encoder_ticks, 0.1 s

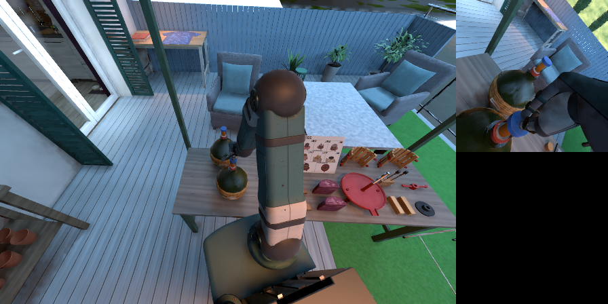R joints 6 27 135 -19 0, 505 -30 1096, 0 0 -100, 99 -11 0, 0, tips 15 39 125, 21 54 126, 4 54 126. Torso joints 858. Base. Head -17 52. Camera 12 151 1804, 59 -18 -78, -29 -96 0
2114,2350,3586,1835,2052,0,15,39,125,21,54,126,4,54,126,858,0,0,2048,1853,2636

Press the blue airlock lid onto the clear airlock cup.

2114,2361,3584,1826,2052,0,16,52,120,21,45,123,4,49,124,858,0,0,2048,1854,2636
